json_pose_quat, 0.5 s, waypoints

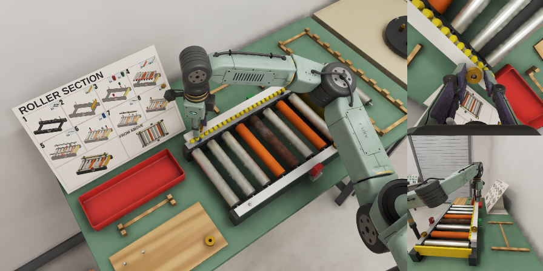R 728 200 993, 0 0 -100, -72 70 0, 30. Base. Camera 236 486 1815, 46 -29 -84, -55 -84 -2
{"arm": {"position": [0.728, 0.200, 0.993], "rotation": [0.002, -0.389, 0.921, 0.001], "gripper": 0.030}, "base": [0.000, 0.000, 0.000]}

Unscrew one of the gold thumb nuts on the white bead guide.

{"arm": {"position": [0.729, 0.199, 0.993], "rotation": [0.002, -0.306, 0.952, 0.000], "gripper": 0.036}}
